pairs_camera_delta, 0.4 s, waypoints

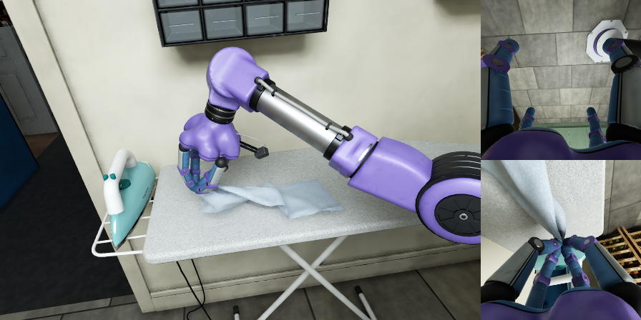R -99 54 658, -31 78 55, -83 6 -55, 0, tips 0 -10 179, 14 3 178, 1 9 180, -9 0 180. L -171 296 70, 7 85 52, 65 -44 63, 195, tips 0 110 179, 110 0 179, 0 -110 179, -110 0 179. Camera 1357, -7 -85 -52

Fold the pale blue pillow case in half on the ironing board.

R: position x=-29 y=+65 z=-16 rotation rx=-4.3 ry=-13.3 rz=-9.4 thumb thumb_x=+0 thumb_y=+28 thumb_z=-21 index index_x=-38 index_y=-3 index_z=-30 middle middle_x=-1 middle_y=-42 middle_z=-36 ring ring_x=+44 ring_y=-1 ring_z=-37 | L: position x=+0 y=+0 z=+0 rotation rx=+0.1 ry=+0.0 rz=+0.0
